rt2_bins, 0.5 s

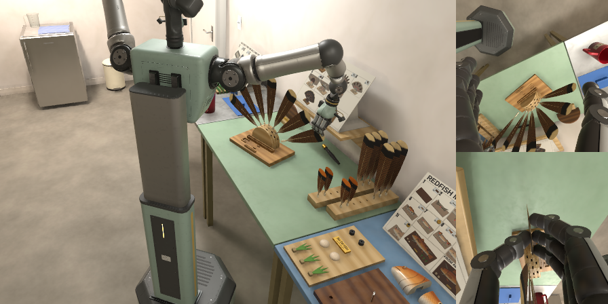R 369 -574 276, 1 18 -98, -82 56 9, 0, tips 0 -9 145, 23 6 147, 0 7 146, -23 7 147. L 479 198 564, 0 0 -100, 99 16 0, 126, tips 0 76 145, 23 -74 147, 0 -74 147, -23 -74 147. Base. Camera -1193 -636 1120, 80 26 -54, 32 -95 1

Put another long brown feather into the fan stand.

0 145 128 94 151 113 129 255 128 128 128 128 128 128 128 128 128 128 128 128 128 128 128 128 128 128 0 128 128 128 128 128 128 128 128 128 128 128 128 128 128 128
